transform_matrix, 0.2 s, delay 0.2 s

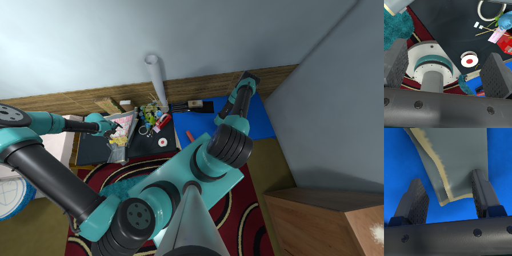R 186 -514 20, 17 -10 -98, -85 48 -20, 57. L 593 216 299, 1 0 -100, 35 -94 1, 94. Camera 14 -34 1165, 29 -22 -93, -61 -79 0
right matrix: -0.490 -0.855 0.171 0.186 -0.872 0.480 -0.099 -0.514 0.002 -0.197 -0.980 0.020; gripper: 0.057
left matrix: 0.938 0.346 0.008 0.593 0.346 -0.938 -0.002 0.216 0.007 0.005 -1.000 0.299; gripper: 0.094

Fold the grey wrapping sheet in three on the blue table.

right matrix: -0.490 -0.854 0.177 0.186 -0.872 0.479 -0.104 -0.513 0.004 -0.205 -0.979 0.031; gripper: 0.058
